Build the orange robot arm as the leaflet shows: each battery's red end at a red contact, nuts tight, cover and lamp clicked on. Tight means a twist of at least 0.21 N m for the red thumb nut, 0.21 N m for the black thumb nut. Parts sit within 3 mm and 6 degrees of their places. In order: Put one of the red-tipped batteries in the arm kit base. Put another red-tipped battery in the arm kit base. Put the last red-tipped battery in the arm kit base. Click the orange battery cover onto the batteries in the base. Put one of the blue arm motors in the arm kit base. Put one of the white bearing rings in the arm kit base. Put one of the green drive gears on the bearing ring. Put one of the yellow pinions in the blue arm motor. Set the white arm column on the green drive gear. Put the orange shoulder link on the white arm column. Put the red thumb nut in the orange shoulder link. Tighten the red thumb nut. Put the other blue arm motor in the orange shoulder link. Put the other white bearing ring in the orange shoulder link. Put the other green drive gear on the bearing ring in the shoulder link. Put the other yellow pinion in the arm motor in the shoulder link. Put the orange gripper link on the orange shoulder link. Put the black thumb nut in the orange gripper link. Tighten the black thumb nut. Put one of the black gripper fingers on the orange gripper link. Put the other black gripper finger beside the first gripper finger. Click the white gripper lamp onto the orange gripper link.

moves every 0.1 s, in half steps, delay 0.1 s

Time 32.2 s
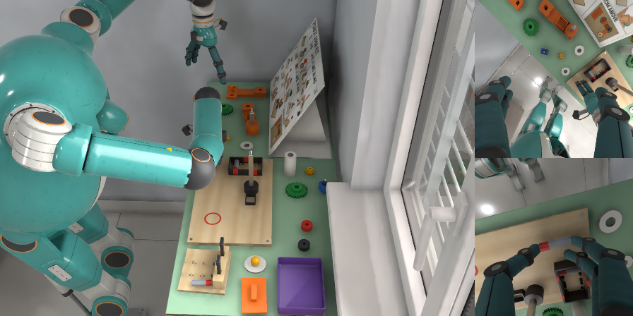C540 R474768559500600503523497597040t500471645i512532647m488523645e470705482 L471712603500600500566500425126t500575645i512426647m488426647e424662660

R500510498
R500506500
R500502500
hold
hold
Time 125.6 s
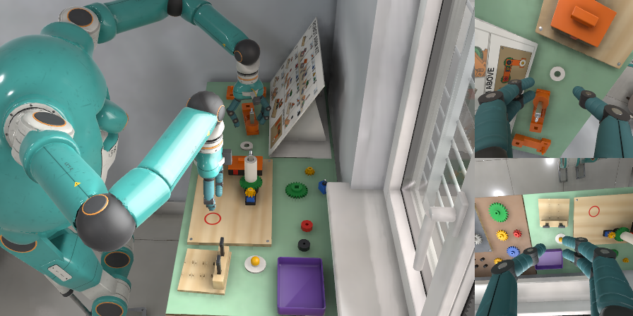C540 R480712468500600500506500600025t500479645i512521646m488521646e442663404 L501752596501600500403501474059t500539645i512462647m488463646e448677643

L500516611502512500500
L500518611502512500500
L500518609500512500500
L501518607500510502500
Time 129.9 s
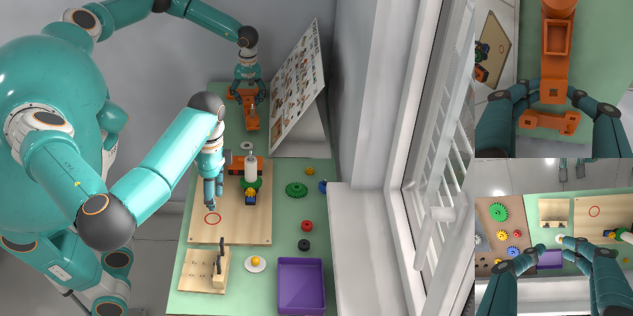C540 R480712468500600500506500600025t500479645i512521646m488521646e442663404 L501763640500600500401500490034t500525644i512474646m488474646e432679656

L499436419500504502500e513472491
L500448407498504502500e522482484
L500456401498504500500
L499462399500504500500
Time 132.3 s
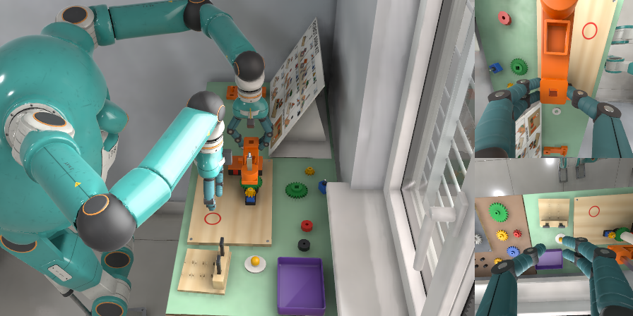C540 R480712468500600500506500600025t500479645i512521646m488521646e442663404 L502731539501600500400501505034t500525645i512474647m488474646e467670606

hold
hold
L500500502492500501500
L498500502486500500500
hold
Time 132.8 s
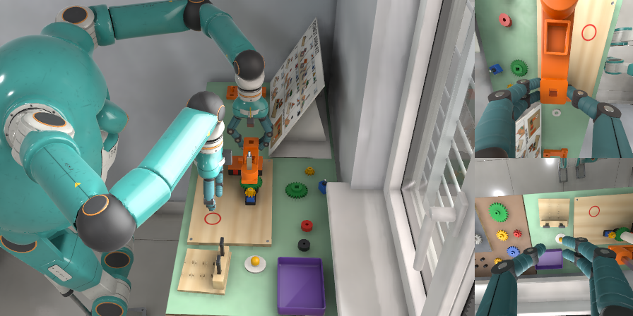C540 R480712468500600500506500600025t500479645i512521646m488521646e442663404 L502731539500600497400501505034t500525645i512474647m488474646e467670607

L500502500
L500508498
L500516500
L500524500
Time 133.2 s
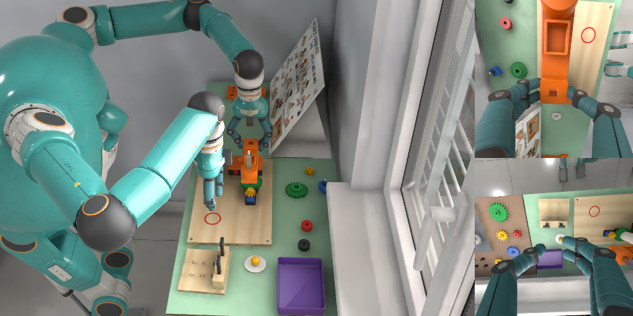C540 R480712468500600500506500600025t500479645i512521646m488521646e442663404 L502732539501600494400501505034t500525645i512474647m488474646e467671609

L500528500
L498522500
L500516500498500500500
L500516500
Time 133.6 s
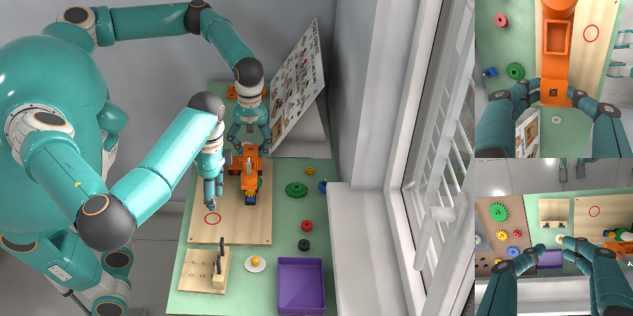C540 R480712468500600500506500600025t500479645i512521646m488521646e442663404 L502737539501600494400501505034t500525645i512474647m488474646e467674609

L500520502
L500516502
L500510500
L500504500
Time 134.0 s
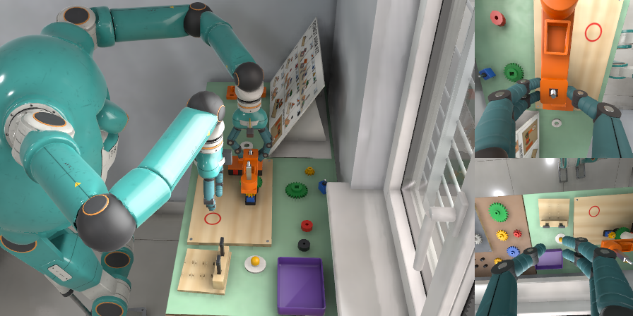C540 R480712468500600500506500600025t500479645i512521646m488521646e442663404 L502741539501600494400501505034t500525645i512474647m488474646e466676609

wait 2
Lt500489497i500510497m500510498
Lt500501500i500501500m500501500
L500502500t500501500i500499500m500499500
Lt500502500i500497500m500497500
Lt500503500i500496500m500496500
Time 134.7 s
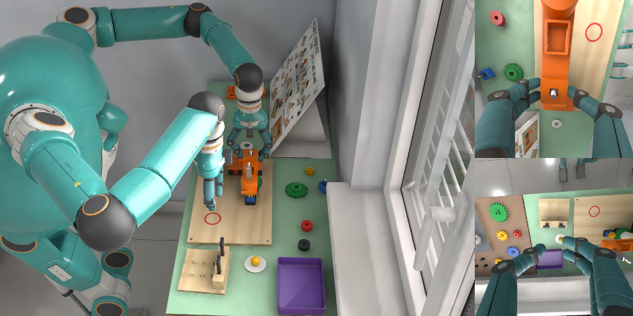C540 R480712468500600500506500600025t500479645i512521646m488521646e442663404 L502741539501600494400501505038t500528645i512473647m488473646e466677609

Lt500506500i500493500m500494500
Li500495500
hold
hold
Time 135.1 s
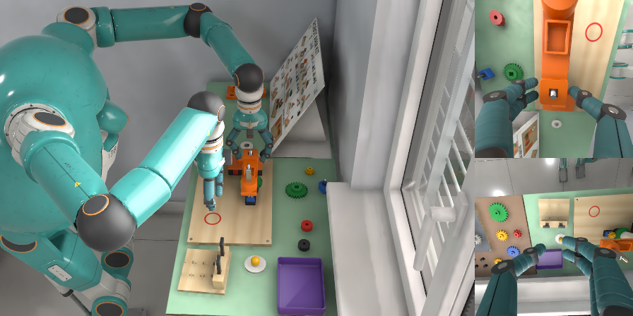C540 R480712468500600500506500600025t500479645i512521646m488521646e442663404 L501741539501600494400501505049t500533645i512467647m488467646e466677609

Lt500501501
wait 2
L497484508
L492458519502496500500
L482444540502490500500e488460541
L469448565502484500500
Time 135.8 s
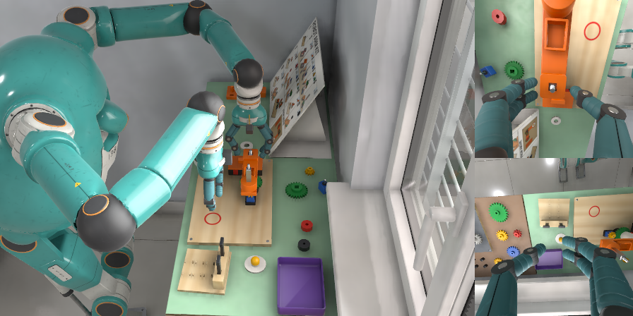C540 R480712468500600500506500600025t500479645i512521646m488521646e442663404 L501737541501600494400501504050t500534646i512467647m488467646e466674611

L461460584502478502500
L458468592502474502500
L458468592502472502500
L456468592504470502500
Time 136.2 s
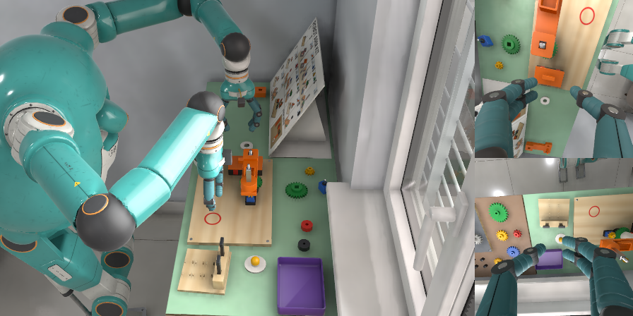C540 R480712468500600500506500600025t500479645i512521646m488521646e442663404 L493728558502600495401501488050t500534646i512467647m488467646e459667628

L456468594504468502500
L456466596504468502500
L456466594504470502500e428466567
L456468590504472502500e423466562
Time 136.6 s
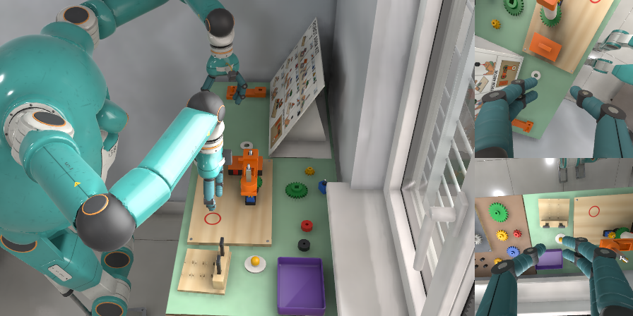C540 R480712468500600500506500600025t500479645i512521646m488521646e442663404 L483720578502600498406501465050t500534646i512467647m488467646e445662645

L459472580502476502500e426472550
L464476571502482502500
L470482557502488504500
L479484544502492502500
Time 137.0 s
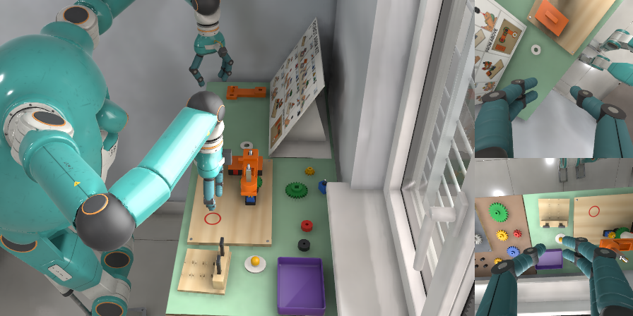C540 R480712468500600500506500600025t500479645i512521646m488521646e442663404 L474714596501600499414501449050t500534646i512467647m488467646e429656657

L487490529
L495496512500498500500
hold
hold
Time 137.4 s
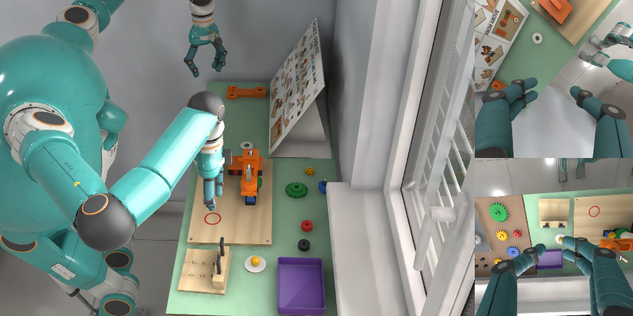C540 R480712468500600500506500600025t500479645i512521646m488521646e442663404 L470712603500600500416500446050t500534646i512467647m488467646e422654660

L500500500
B504495495
B510487487
B516479479
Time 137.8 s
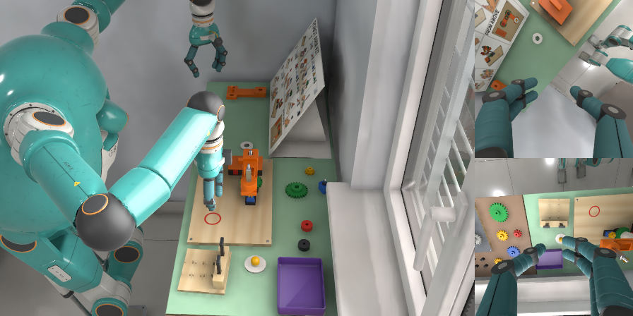C540 R480712468500600500507500600025t500479645i512521646m488521646e442663404 L471712602500600500416500446050t500534646i512467647m488467646e423654659

B519473474
B521471472
B520473473
B517477477
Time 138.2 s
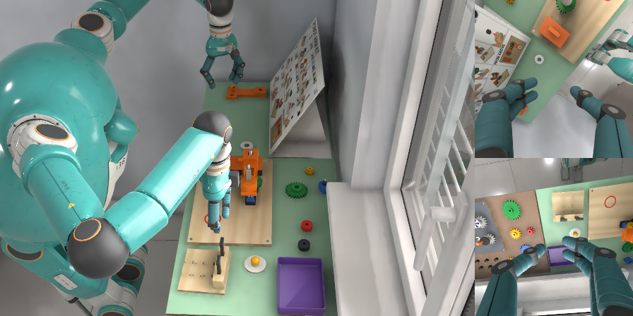C540 R484712449500600500514500599025t500479645i512521646m488521646e441663389 L485712584500600500412500452050t500534646i512467647m488467646e441654645

B511485485
L498500504500500500500
hold
hold
